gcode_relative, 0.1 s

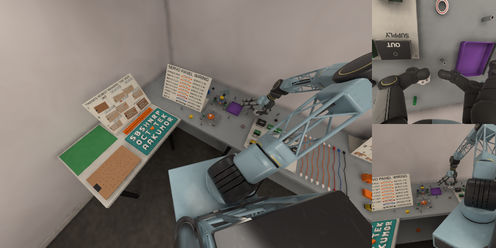R 520 -532 73, 13 13 -98, 73 66 18, 17, tips 0 -22 158, 30 124 157, 0 19 160, -30 123 158. Base. Camera 9 186 872, 54 -13 -83, -24 -97 0

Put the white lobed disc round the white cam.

G91 G1 X2.7 Y-22.1 Z-7.0 A0.6 B-0.4 C-0.4 S17.1
